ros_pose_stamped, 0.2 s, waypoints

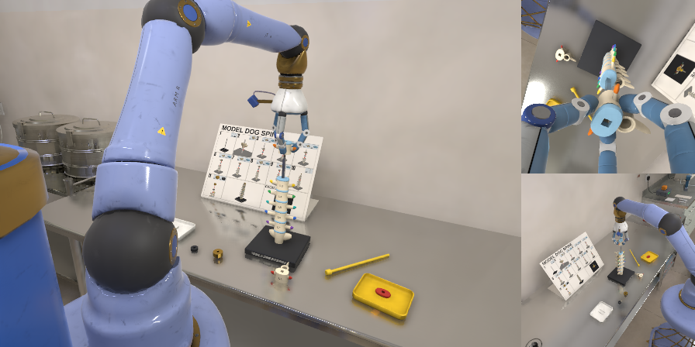R 526 -185 305, 0 0 -100, 93 -38 0, 22, tips 0 -20 147, 18 10 146, -15 8 146. Base. Camera -270 -190 525, 93 8 -35, 10 -99 4
pose: {position: {x: 0.5265, y: -0.1848, z: 0.3055}, orientation: {x: 0.829, y: 0.559, z: -0.002, w: 0.001}}
gripper: {position: 0.0225}
thumb: {thumb_x: 0.0000, thumb_y: -0.0199, thumb_z: 0.1468}
index: {index_x: 0.0183, index_y: 0.0103, index_z: 0.1459}
middle: {middle_x: -0.0148, middle_y: 0.0080, middle_z: 0.1465}
base: {forward: 0.0000, left: 0.0000, turn_left: 0.000}

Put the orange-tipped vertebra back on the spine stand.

pose: {position: {x: 0.5266, y: -0.1848, z: 0.2972}, orientation: {x: 0.829, y: 0.559, z: -0.002, w: 0.001}}
gripper: {position: 0.0076}
thumb: {thumb_x: 0.0000, thumb_y: -0.0068, thumb_z: 0.1408}
index: {index_x: 0.0081, index_y: 0.0018, index_z: 0.1409}
middle: {middle_x: -0.0047, middle_y: -0.0028, middle_z: 0.1396}
